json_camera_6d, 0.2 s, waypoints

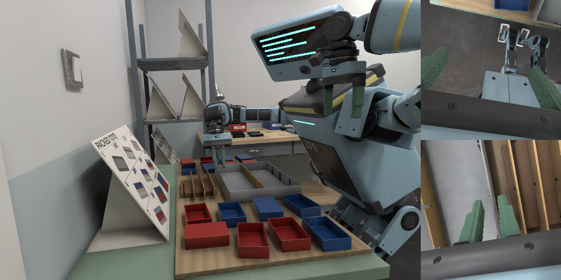R 36 96 945, 11 95 -28, -99 8 -12, 20. L 342 -73 642, 5 99 16, -9 -16 98, 110. Base. Camera 344, -5 -99 -16
{"right": {"position": [0.036, 0.096, 0.945], "rotation": [0.093, -0.290, -0.952, -0.990, 0.078, -0.120], "gripper": 0.020}, "left": {"position": [0.342, -0.073, 0.642], "rotation": [-0.995, 0.063, -0.082, -0.091, -0.156, 0.983], "gripper": 0.110}, "base": [0.000, 0.000, 0.000]}

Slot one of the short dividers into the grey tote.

{"right": {"position": [0.003, 0.104, 0.942], "rotation": [0.096, -0.284, -0.954, -0.990, 0.075, -0.121], "gripper": 0.020}, "left": {"position": [0.342, -0.073, 0.642], "rotation": [-0.995, 0.063, -0.082, -0.091, -0.157, 0.983], "gripper": 0.110}, "base": [0.000, 0.000, 0.000]}
